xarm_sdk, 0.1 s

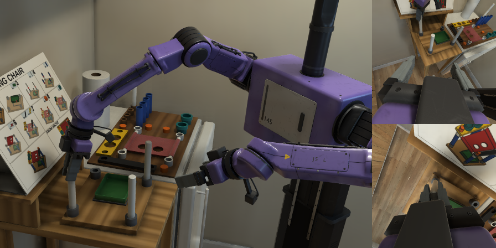R 676 -278 1014, 27 -1 -96, -5 -100 0, 21. L 475 45 1139, 20 -79 -57, -97 -24 0, 94. Base. Camera 1059 784 1735, -53 -72 -44, -82 56 7
right.set_servo_cartesian([676.1, -278.5, 1013.8, 180.0, -15.7, -2.9])
right.set_gripper_position(189)
left.set_servo_cartesian([474.6, 45.3, 1139.3, 179.9, -54.9, -76.0])
left.set_gripper_position(850)
base.move(0.0, 0.0, 0.0)

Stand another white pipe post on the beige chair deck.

right.set_servo_cartesian([675.3, -277.9, 1015.6, 179.8, -16.1, -2.8])
right.set_gripper_position(379)
left.set_servo_cartesian([474.0, 45.5, 1139.4, 179.9, -54.9, -76.0])
